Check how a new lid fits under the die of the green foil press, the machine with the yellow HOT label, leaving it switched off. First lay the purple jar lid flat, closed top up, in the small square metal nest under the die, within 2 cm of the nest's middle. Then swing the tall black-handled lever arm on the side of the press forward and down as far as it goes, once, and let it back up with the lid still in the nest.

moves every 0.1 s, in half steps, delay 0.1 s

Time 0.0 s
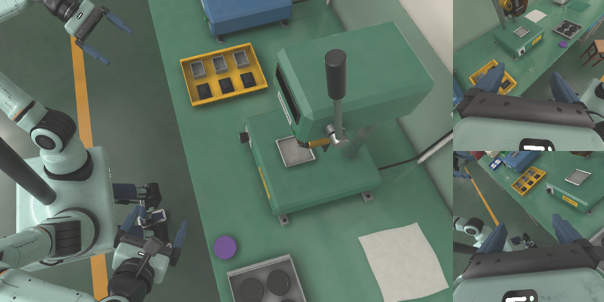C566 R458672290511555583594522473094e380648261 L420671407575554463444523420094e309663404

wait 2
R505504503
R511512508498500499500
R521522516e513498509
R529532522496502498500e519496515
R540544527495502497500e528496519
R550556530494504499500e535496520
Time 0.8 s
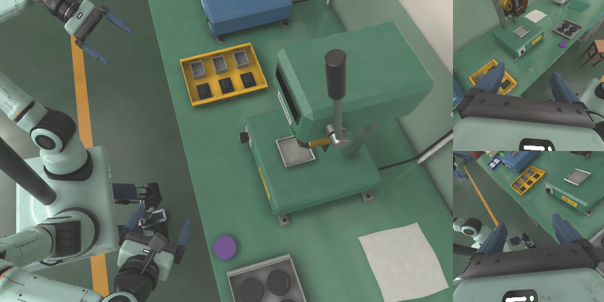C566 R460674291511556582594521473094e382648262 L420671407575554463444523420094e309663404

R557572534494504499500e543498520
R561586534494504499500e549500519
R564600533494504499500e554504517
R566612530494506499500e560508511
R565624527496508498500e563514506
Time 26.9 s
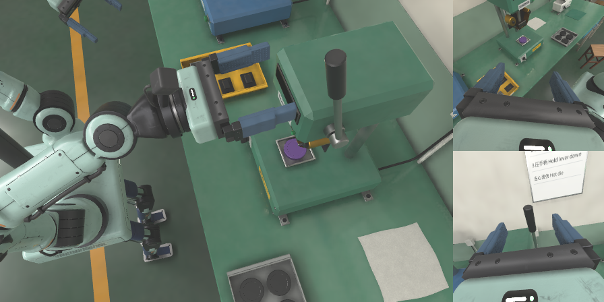C566 R515591317596493527527500404093e396624271 L420651407575554463444523420094e319636384

done
